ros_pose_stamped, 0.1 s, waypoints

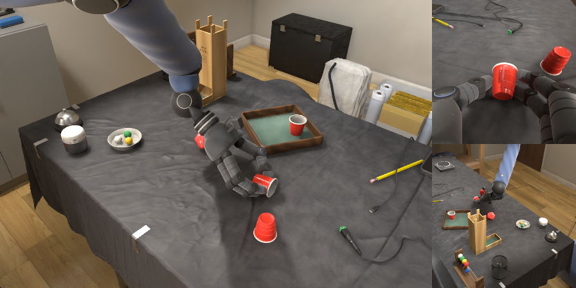R 811 -658 29, 14 -81 -58, -98 -17 0, 34, tips 0 -30 177, 15 30 178, -15 23 177. Camera 275 -1026 623, 58 56 -60, 69 -72 -1
pose: {position: {x: 0.8109, y: -0.6581, z: 0.0295}, orientation: {x: 0.680, y: -0.571, z: 0.354, w: 0.295}}
gripper: {position: 0.0339}
thumb: {thumb_x: 0.0000, thumb_y: -0.0300, thumb_z: 0.1769}
index: {index_x: 0.0152, index_y: 0.0296, index_z: 0.1781}
middle: {middle_x: -0.0152, middle_y: 0.0232, middle_z: 0.1770}

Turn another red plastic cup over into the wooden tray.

pose: {position: {x: 0.8100, y: -0.6589, z: 0.0277}, orientation: {x: 0.690, y: -0.585, z: 0.327, w: 0.275}}
gripper: {position: 0.0414}
thumb: {thumb_x: 0.0000, thumb_y: -0.0340, thumb_z: 0.1769}
index: {index_x: 0.0152, index_y: 0.0346, index_z: 0.1781}
middle: {middle_x: -0.0152, middle_y: 0.0272, middle_z: 0.1783}
